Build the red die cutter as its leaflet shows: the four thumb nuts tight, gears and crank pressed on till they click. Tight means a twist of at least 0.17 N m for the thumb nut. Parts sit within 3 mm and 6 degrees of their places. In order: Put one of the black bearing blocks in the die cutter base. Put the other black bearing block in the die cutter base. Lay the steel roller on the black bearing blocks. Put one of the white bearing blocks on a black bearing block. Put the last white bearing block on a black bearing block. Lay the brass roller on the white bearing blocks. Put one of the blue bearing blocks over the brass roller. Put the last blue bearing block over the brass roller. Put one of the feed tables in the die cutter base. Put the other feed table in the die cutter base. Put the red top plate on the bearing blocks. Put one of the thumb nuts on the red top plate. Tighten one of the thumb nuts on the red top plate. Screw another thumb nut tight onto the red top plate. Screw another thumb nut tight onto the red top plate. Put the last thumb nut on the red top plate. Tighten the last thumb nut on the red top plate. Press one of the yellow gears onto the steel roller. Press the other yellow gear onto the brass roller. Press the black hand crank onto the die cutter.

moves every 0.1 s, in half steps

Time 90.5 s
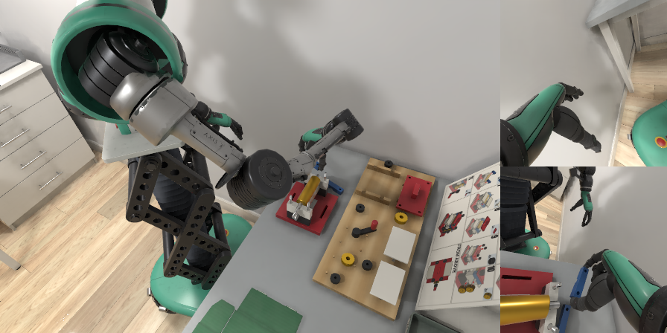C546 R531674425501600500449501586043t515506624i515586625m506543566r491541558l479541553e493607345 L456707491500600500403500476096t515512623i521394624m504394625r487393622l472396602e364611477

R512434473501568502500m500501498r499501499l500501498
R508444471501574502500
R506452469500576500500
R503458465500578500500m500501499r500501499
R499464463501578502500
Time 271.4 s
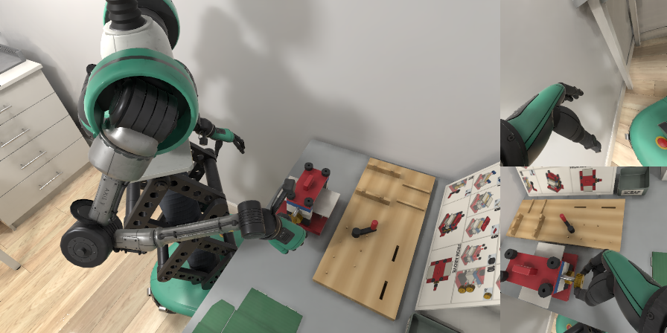C546 R510677370502568574573550453014t515525624i517564626m507545562r490543556l478542551e406634340 L456727491500600500403500476096t515512623i521394624m504394625r487393622l472396602e365629476

R505500506
R505500509t504522494
R505500509
hold
hold
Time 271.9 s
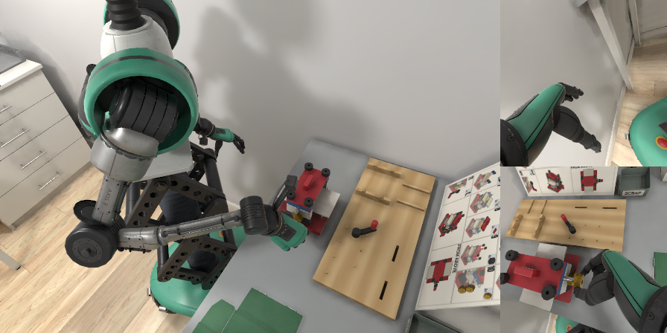C546 R511677371502568573572550452012t517526624i517563626m507545562r490543556l478542551e407636340 L456727491500600500403500476096t515512623i521394624m504394625r487393622l472396602e365629476

hold
R508498514502500499500e509502493
R517500528e518508494
R516500530503500500500
R513500523
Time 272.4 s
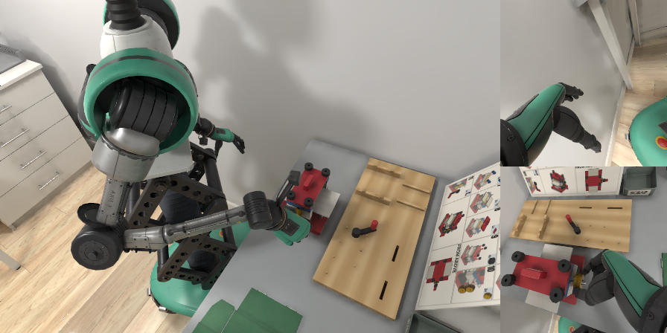C546 R514677376502567574572550453014t517525625i517564626m507545562r490543556l478542551e410637339 L456727491500600500403500476096t515512623i521394624m504394625r487393622l472396602e365629476

R511500517502500499500
R508500514
R505498509
Rt501520494i502481493
hold
